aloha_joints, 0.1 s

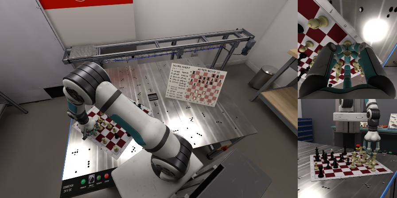R joints -26 48 101 0 32 14, 538 236 62, 0 0 -100, 98 22 0, 17, tips 0 -17 147, 16 -5 146, 10 14 147, -10 13 147, -16 -5 146. Torso joints 762. Base. Camera 4 144 902, 50 -36 -78, -58 -81 0
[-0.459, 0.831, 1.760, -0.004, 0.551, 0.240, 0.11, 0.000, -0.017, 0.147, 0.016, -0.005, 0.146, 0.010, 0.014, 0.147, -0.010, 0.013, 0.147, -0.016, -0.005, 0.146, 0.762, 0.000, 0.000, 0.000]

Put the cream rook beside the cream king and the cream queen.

[-0.458, 0.842, 1.755, -0.003, 0.544, 0.239, 0.02, 0.000, -0.011, 0.144, 0.009, -0.003, 0.142, 0.005, 0.007, 0.142, -0.004, 0.006, 0.143, -0.008, -0.003, 0.142, 0.762, 0.000, 0.000, 0.000]
